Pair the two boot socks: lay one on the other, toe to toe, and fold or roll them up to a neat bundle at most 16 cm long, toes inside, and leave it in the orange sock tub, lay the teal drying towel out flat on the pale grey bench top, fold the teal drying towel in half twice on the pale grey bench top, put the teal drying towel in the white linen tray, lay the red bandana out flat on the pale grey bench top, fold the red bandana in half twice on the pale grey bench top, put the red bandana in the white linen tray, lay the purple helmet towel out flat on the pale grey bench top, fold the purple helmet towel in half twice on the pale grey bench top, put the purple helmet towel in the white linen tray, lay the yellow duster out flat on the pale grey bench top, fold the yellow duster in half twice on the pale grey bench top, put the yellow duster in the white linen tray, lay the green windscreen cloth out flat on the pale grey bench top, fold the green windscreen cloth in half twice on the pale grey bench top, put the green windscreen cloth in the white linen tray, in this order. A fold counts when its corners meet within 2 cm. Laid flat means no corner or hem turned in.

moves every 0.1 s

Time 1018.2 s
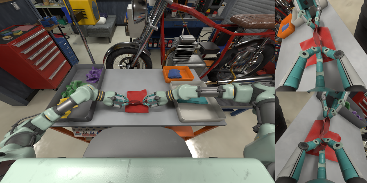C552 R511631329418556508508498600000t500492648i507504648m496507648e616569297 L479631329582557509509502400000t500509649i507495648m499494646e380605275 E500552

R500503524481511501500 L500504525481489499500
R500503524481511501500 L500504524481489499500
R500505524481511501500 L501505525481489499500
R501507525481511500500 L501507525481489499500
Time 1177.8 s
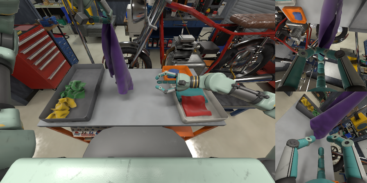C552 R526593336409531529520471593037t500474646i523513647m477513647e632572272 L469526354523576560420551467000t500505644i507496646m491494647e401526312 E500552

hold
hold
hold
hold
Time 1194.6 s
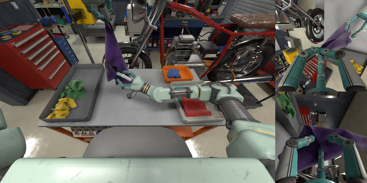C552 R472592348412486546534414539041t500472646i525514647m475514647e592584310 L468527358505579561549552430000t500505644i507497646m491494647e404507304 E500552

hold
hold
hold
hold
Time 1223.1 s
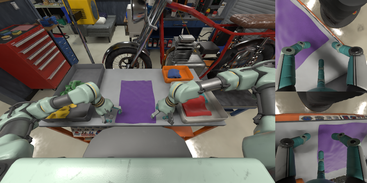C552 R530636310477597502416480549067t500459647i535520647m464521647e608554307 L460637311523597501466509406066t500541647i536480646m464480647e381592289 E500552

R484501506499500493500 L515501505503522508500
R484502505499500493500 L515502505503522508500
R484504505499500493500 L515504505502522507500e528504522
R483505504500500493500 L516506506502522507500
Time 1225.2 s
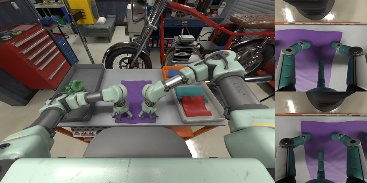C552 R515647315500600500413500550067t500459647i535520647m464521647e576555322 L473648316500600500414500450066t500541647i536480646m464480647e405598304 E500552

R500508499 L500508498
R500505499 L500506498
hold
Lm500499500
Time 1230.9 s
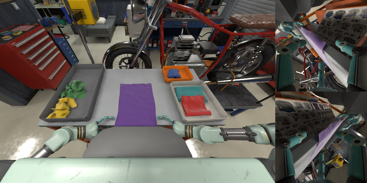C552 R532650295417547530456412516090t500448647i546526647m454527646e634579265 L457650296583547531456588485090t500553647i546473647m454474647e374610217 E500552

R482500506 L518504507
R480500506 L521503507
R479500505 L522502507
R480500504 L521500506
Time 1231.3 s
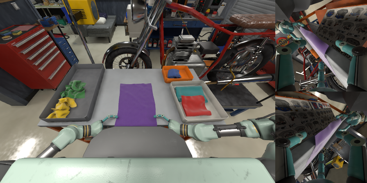C552 R526651297417547530456412516090t500448647i546526647m454527646e630581272 L464651298583547531456588485090t500553647i546473647m454474647e378615220 E500552

R486500503 L515499504
hold
hold
L500499499
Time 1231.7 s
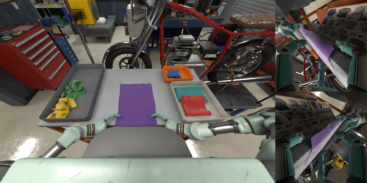C552 R522651298417547530456412516090t500448647i546526647m454527646e627582277 L468651299583547531456588484090t500553647i546473647m454474647e381618222 E500552

hold
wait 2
R498497499 L501497498
R497495498 L502495497
R495492497 L503491495
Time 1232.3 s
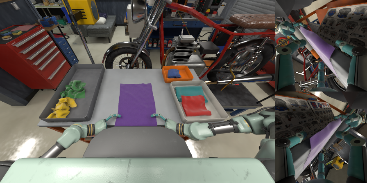C552 R522651298417547530456412516090t500448647i546526647m454527646e627581277 L468651299583547531456588484090t500553647i546473647m454474647e381618221 E500552

R496490496 L503489494
R497488495 L503487493
R498488494 L502487494
R499489495 L501488495
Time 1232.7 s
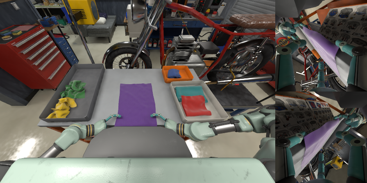C552 R521647297417547530456412516090t500448647i546526647m454527646e627580279 L469647297583547531456588484090t500553647i546473647m454474647e380617221 E500552

R499491496 L501490497
hold
hold
hold
hold
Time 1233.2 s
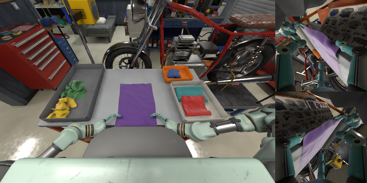C552 R520645296417547530456412516090t500448647i546526647m454527646e627578279 L469645297583547531456588484090t500553647i546473647m454474647e379616221 E500552

R501501499t500508500i493496500m507496500 L498501499t500492500i493504500m507504500e502501498
R503503498t500512500i490494500m510494500 L496503498t500489500i490506500m510506500
R505505498t500512500i490494500m510494500 L495504497t500489500i490506500m510506500
R505505497t500512500i490494500m510494500 L495504497t500488500i490506500m511506500
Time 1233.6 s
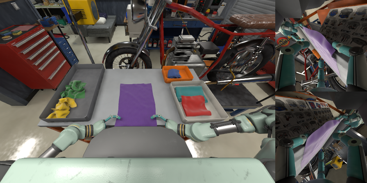C552 R521647296417547530456412516070t500458647i538522647m462522647e627579278 L468646297583547531456588484071t500543647i538478647m462479647e379616220 E500552

R505505497t500511500i489494500m510494500 L495504497t500488500i489506500m511506500
R505505497t500502499i496498499m503498499 L495505498t500497499i496502499m504502499
R504504498t500507498i490494497m510494498 Lt500492498i489506497m511506497
Rt500501500i499499500m501499500 Lt500498500i498501500m502501500
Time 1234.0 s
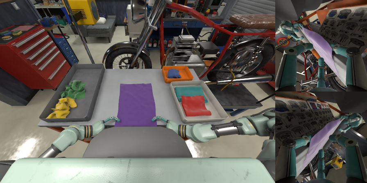C552 R523649295417547530456412516052t500466646i529517646m470517646e628580276 L467648296583547531456588484051t500534646i529483646m472484646e379615219 E500552

Rt500507499i492495498m507496498 Lt500492499i492505498m508505498
Rt500500501i501500501m500500501 L499499499t500500501i501500501m499499501
Rt500503500i495497499m506497499
Rt500498501i503502501m499501501
Rt500501501i500500501m500500501 Lt500498501i499500501m501501501
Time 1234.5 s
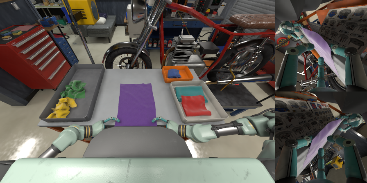C552 R523649295417547530456412516042t500470646i525514646m476514646e629580275 L466648296583547531456588484045t500530647i526485646m474485646e379615219 E500552

R502500499t500509500i493496501m506496501 L498501498t500489500i491505500m509505500
R504502499t500502500i497499500m502499500 L496502498t500493500i495503500m505503500
R505502499t500502500i499500500m501499500 L496503498t500494498i493504498m507504498
Rt500505500i496498500m504498500 Lt500496500i497502500m504502500
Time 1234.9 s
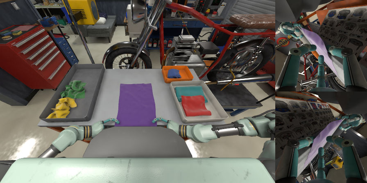C552 R524650295417547530456412516036t500474647i522513646m478513646e629580274 L465649296583547531456588484028t500522646i520489646m481489646e378615219 E500552

Rt500505500i496498500m504498500 Lt500497500i497502500
Rt500505500 Li498501501
Rt500502499i498498499m502499499 Lt500495498i493504497m506504497
Rt500507497i491495496m509495496 Lt500499500i499500500m500501500
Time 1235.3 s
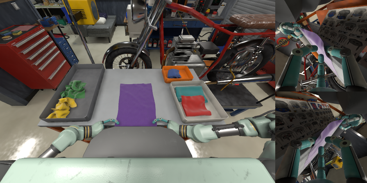C552 R524650295417547530456412516025t500480646i518510646m482511646e629580274 L465649296583547531456588484019t500517646i515491645m485491645e378614218 E500552

Rt500501500i499499500m501499500 Lt500500501i500500501
Rt500505498i493496497m506496497 Lt500502501
R499498499t500498502i503502502m497502502 Lm499499501
Rt500502499i497498499m502499499
Rt500497501i504502502m497502502
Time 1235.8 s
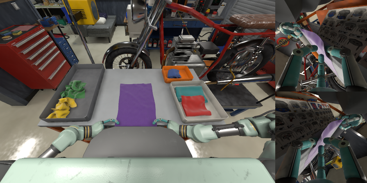C552 R524650295417547530456412516017t500483646i514508645m485509645e629580274 L465649296583547531456588484022t500519646i517490647m483491647e378615219 E500552

Rt500498501
Rm498501502
hold
hold
R502502499t500502500i499500500m501499500 L497501499t500499500i498501500m502501500
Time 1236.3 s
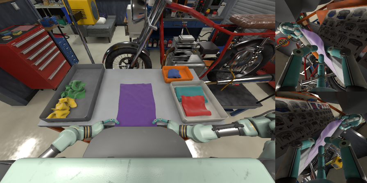C552 R524650295417547530456412516022t500481647i516509646m483510647e629580274 L465649296583547531456588484022t500519646i517490647m483491647e378615219 E500552

R504504498t500505500i497498500m505497500 L495503498t500495500i495503500m505503500
R504504498t500505500
Rt500505500i496498500m505497500 L497501498t500495500i495503500m505503500
R501500499t500505500i496498500m505497500 Lt500495500i495503500m505503500
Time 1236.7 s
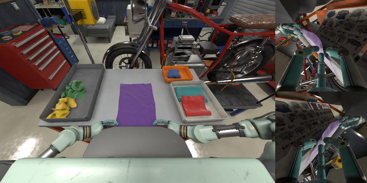C552 R525651295417547530456412516013t500486647i513508646m488507647e630581272 L464650296583547531456588484012t500514647i512493647m488493647e378614218 E500552

Rt500505500i496498500m505497500 Lt500495500i495503500m505503500
Rt500505500i496498500m505497500 Lt500495500i495503499m505503499
Rt500505500i496498500m505497499 Lt500495500i494503499m505503499
Rt500506499i496498500m506496499 Lt500495499i494503499m505503499
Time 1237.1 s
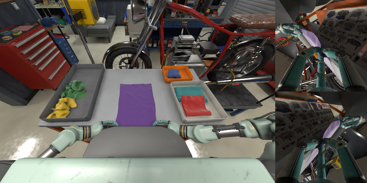C552 R525651295417547530456412516004t500491647i509506647m492505648e630581272 L464650296583547531456588484003t500510647i508495648m492495647e378614218 E500552

Rt500507499i496497500m506496499 Lt500494499i494504499m505504499
Rt500504499i495497500m502498499 Lt500498499i497502499m506504499
Rt500503498i495496499 Lt500493497i492505495m507505496
Ri493496499 Lt500487493i484510490m514509491
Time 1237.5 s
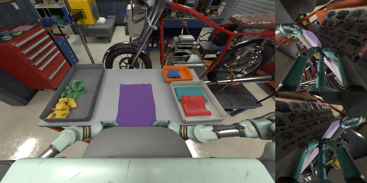C552 R525651295417547530456412516003t500491648i508505648m493506648e630581272 L464650296583547531456588484002t500510648i507495649m493495648e378614218 E500552

Rt500509496i492495495m510493495 Lt500481490i478513485m520512485
Rt500515493i486491490m516489490 Li478513485m520513485
Rt500520489i480488484m522486485
hold
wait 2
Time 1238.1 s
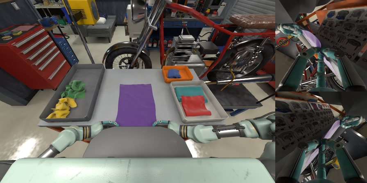C552 R525651295417547530456412516001t500492648i507506648m494505648e630581272 L464650296583547531456588484001t500509648i507495648m494495648e378614218 E500552

R500496500496500501500 L500496500496500499500
R500492500492499502500 L501493501492501498500
R500487502486499503500 L500488502486501497500
R500485503482498504500 L500485503482502496500
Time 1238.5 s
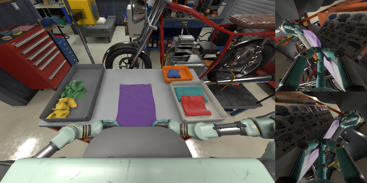C552 R525649295415547525458413524001t500492648i507506648m494505648e630579272 L464648296584548526458587476001t500509648i507495648m494495648e376613222 E500552

R500483504480498504500 L499483504480502495500
R501483505479498504500 L499482505479503495500t500482490
R501482506478497504500 L499482506479503495500
R501482506478498505500 L499481506478502495500
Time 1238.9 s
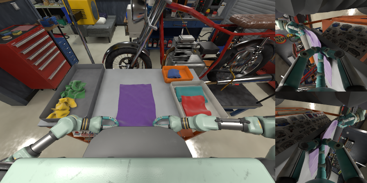C552 R526644297413548511461419543001t500492648i507506648m494506648e632579269 L464643297587548512461582457001t500509648i507495648m494495648e371609233 E500552

R500481508478499505500 L499481508478501495500
R500480509479501506500 L500481509479499494500
R499480512479503506500 L499481511479497494500
R499480514480504507500 L500480513480496493500
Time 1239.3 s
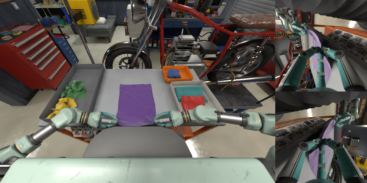C552 R526638299410544502466428560001t500492648i507506648m494506648e632579268 L464638300589545503466573440001t500509648i507495648m494495648e369605242 E500552

R499479517480505507500 L499479516480495493500e501498520
R499479519480505507500 L499479518480495493500
R500479521479506506500e496503507 L499479521479494493500
R500480522479506506500e495506506 L499480523479494493500
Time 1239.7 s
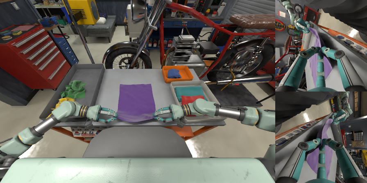C552 R525631306407536497476444579001t500492648i507506648m495506648e631579271 L464631306593537498476557421000t500509648i507495648m495495648e369604248 E500552

R501483523479506506500e494510505 L499482524479494493500
R501484524480506506500e493511507 L499484524480494493500
R501487525480506506500e492513507 L500487524480494493500
R500490525480507506500e492514507 L500489524481493494500
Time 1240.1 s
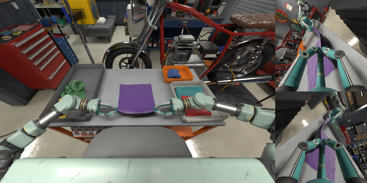C552 R526626313405530496483460590001t500492648i507506648m495506648e630581272 L464626313595530497484541410000t500509648i507495648m495495648e370604255 E500552

R500492526481509506500e492514505 L500491525481491494500
R500493525482511506500e492513504 L500493525482489495500
R500493527482512505500e493513503 L500494526482488495500
R499493527482512505500e492513503 L499494527482488495500
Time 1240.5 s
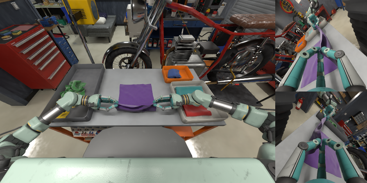C552 R525623323403523502497482598001t500492648i507506648m495506648e627585273 L464624323597523503498519402000t500509648i507495648m495495648e372604259 E500552

R498494528482512505500e491514504 L499495529482488495500
R499495529482512505500i481487486e491513505 L499495530482487495500
R499496530482513504500e490512506 L500496531482487495500
R499497530482513504500e490511507 L500498530482487495500
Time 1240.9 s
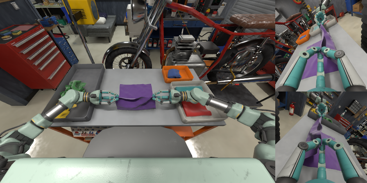C552 R525622333402519511511503599001t500492648i507506648m496506648e625590274 L464623333597519512512498401000t500509648i507495648m495495648e374605263 E500552

R499497531482513504500e490509508 L500498531483487496500
R499499531483513503500e490509509 L500500531483487497500
R499501532483514501500e490507510 L500501531483487498500
R499503532483514500500e491505511 L500503532483486499500
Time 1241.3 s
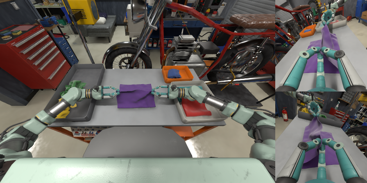C552 R525622344404519521525522594001t500492648i507506648m496506648e622592277 L464623344596519522526478406000t500509648i507495648m495494648e376605267 E500552

R500505532483515499500e491503512 L501506532483485501500
R500508531483515499500e490502514 L501508532483485501500
R500510531483515498500e489501515 L500511531483485501500
R499511531483514498500e488499517 L500512531483486501500
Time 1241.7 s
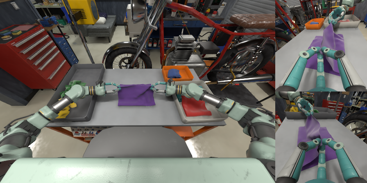C552 R525625355409526532540540583001t500492648i507506648m496507648e619593280 L464627355591525533541461417000t500509648i507495648m495494648e377603273 E500552

R498512531483514498500e487496520 L499513531483486502500
R497513531483514497500e487491524 L499512532483486503500
R498514531483514496500e487484528 L498513532483486504500
R499515532484513495500e485479532 L499515532483487505500
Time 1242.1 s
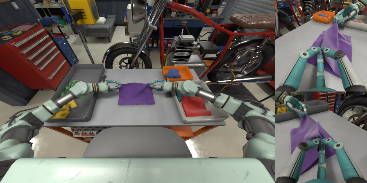C552 R524631365415535539553553566001t500492648i507506648m496507648e615591287 L463632365584535540554448434000t500509648i507495648m495494647e379599280 E500552

R500517532484513495500e483477533 L500516531484487505500
R500518530484512494500e480478533 L500517529484488505500
R500517525487510495500e480483528 L500515524487490504500
R500513519490508496500 L500512518490492504500
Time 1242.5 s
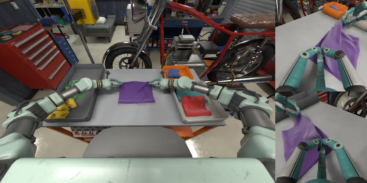C552 R524637375423547543563559550001t500492648i507506648m496507648e610584297 L463638375577546543563441450000t500509648i507495648m496494647e382594289 E500552

L500507511
R500502504
R500500499499501499500
hold
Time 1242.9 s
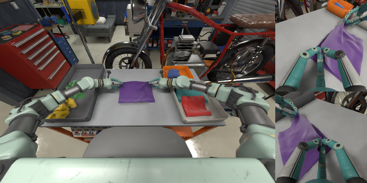C552 R524639377425549543566560545001t500492648i507506648m496507648e608582300 L463640377575549544566440454000t500509648i507495648m496494647e384593292 E500552

L501498498499500500500
hold
hold
hold
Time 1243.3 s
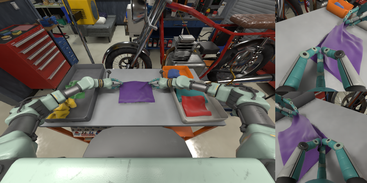C552 R524639377425550543566560545000t500492648i507505648m497507648e608581300 L463640377575550544566440455000t500509648i506495648m496494647e384592292 E500552

R500498499
hold
hold
hold
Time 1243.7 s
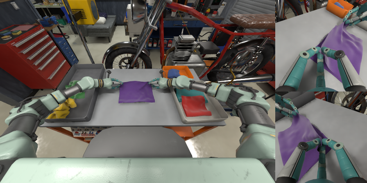C552 R524639377425550543566560545000t500492648i507505648m497507648e608581300 L463639377575550544566440455000t500509648i506495648m496494647e384592292 E500552

hold
hold
hold
hold
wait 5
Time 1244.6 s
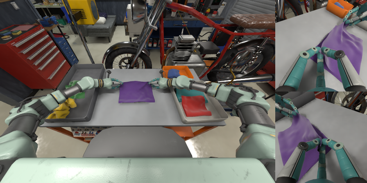C552 R524639377425550543566560545000t500492648i507505647m497507648e608581300 L463639377575550544566440455000t500509648i506495648m496494647e384592292 E500552

hold
hold
hold
hold
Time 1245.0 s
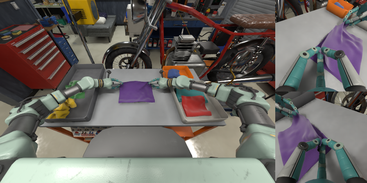C552 R524639377425550543566560545000t500491648i506505647m497507648e608581300 L463639377575550544566440455000t500509648i506495648m496494647e384592292 E500552

hold
hold
hold
hold
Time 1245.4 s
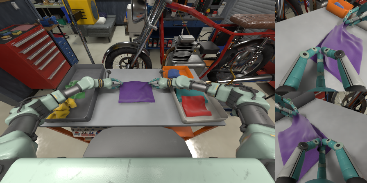C552 R524639377425550543566560545000t500491648i506505647m497507648e608581300 L463639377575550544566440455000t500509648i506495648m496494647e384592292 E500552

hold
hold
hold
hold
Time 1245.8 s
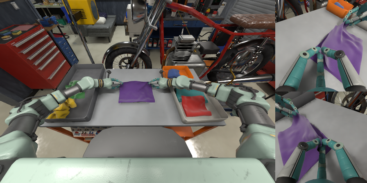C552 R524639377425550543566560545000t500491648i506505647m497507648e608581300 L463639377575550544566440455000t500509648i506495648m496494647e384592292 E500552

hold
hold
hold
hold
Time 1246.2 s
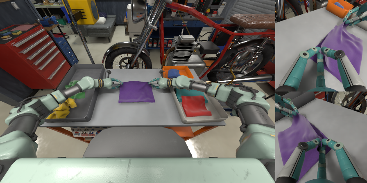C552 R524639377425550543566560545000t500491648i506505647m497507648e608581300 L463639377575550544566440455000t500509648i506495648m496494647e384592292 E500552

hold
hold
hold
hold
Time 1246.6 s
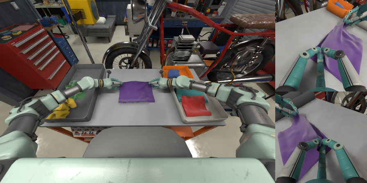C552 R524639377425550543566560545000t500491648i506505647m497507647e608581300 L463639377575550544566440455000t500509648i506495648m496494647e384592292 E500552

hold
hold
hold
hold
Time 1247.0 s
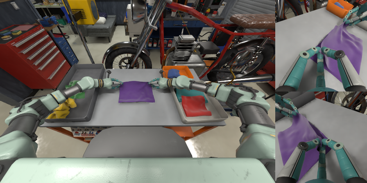C552 R524639377425550543566560545000t500491648i506505647m497507647e608581300 L463639377575550544566440455000t500509648i506495648m496494647e384592292 E500552

hold
hold
hold
hold
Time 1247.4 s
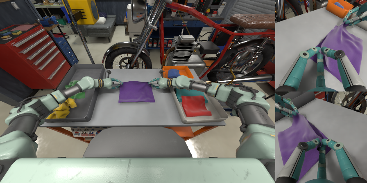C552 R524639377425550543566560545000t500491648i506505647m497506647e608581300 L463639377575550544566440455000t500509648i506495648m496494647e384592292 E500552

R501500501499500500500 L500500501499500500500
R501502503498501500500 L500502504498499500500
R501505507496501499500 L500505508496499501500
R501507510494502499500 L499507510495498502500
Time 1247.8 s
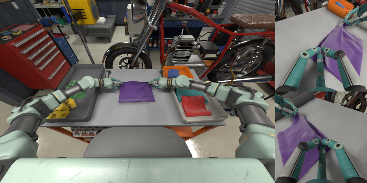C552 R525640378425551543566561544000t500491648i506505647m497506647e607582301 L463640378575551543566439457000t500509648i506495648m496494647e385592293 E500552

R500508512493502498500 L499508510494498502500
R500508512493502498500 L499508510494498502500
R500508511494502498500 L499509510493498502500
R500508511495502498500 L500509510494498502500
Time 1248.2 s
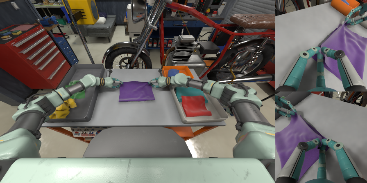C552 R525643382427555540568563538000t500491648i506505647m497506647e602581304 L463644382573555541569438462000t500509648i506495648m496494647e389592297 E500552

R501507508496501498500e485507508 L500507509495499501500
R500505506496501499500e487508505 L500505506497499501500
hold
L500500500
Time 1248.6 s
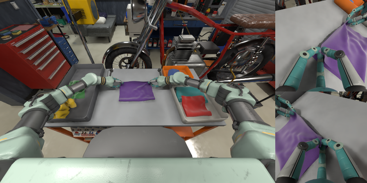C552 R525645385428558538569564534000t500491648i506505647m497506647e599583306 L463646384572558539570437466000t500509648i506495648m496494647e392592299 E500552

R500499499
hold
hold
hold
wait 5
